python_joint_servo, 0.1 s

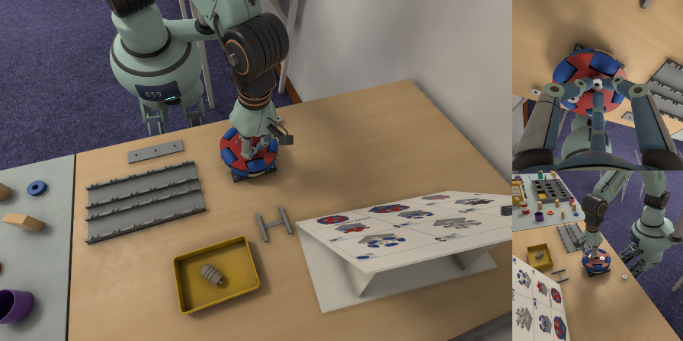R joints -31 29 85 -6 58 122, 458 278 103, -1 0 -100, 4 -100 0, 15, tips 0 -17 146, 14 9 147, -12 8 146. Torso joints 212. Base. Camera 791 215 572, -49 11 -86, 17 98 3
arm.servo_j([-0.537, 0.501, 1.488, -0.107, 1.011, 2.121])
arm.gripper.move(0.015)
arm.move_thumb(0.000, -0.017, 0.146)
arm.move_index(0.014, 0.009, 0.147)
arm.move_middle(-0.012, 0.008, 0.146)
torso.move(0.212)
base.move(0.000, 0.000, 0.000)

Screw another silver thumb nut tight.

arm.servo_j([-0.534, 0.501, 1.487, -0.097, 1.011, 1.589])
arm.gripper.move(0.016)
arm.move_thumb(0.000, -0.017, 0.147)
arm.move_index(0.013, 0.008, 0.147)
arm.move_middle(-0.013, 0.008, 0.147)
